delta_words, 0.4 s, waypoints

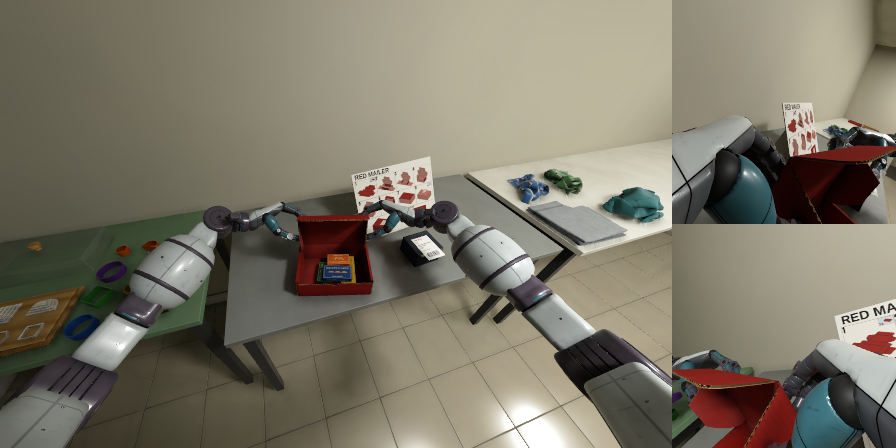R 106 538 576, -79 56 -23, -41 -20 89, 47, tips 22 24 154, 30 92 154, 6 92 154. L -128 537 567, 81 56 -17, -34 20 -92, 47, tips 22 -24 153, 30 -92 155, 6 -92 155. Base. Head 0 42. Camera 1518, 0 67 74, 100 0 0

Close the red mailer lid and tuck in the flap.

R right 1 down 5 near 10 tipaway 5 tipleft 1 close 1t500500499i499499500m500500500 L right 1 down 4 near 10 tipaway 5 close 1t500500501i500501501m500499500 B500500500
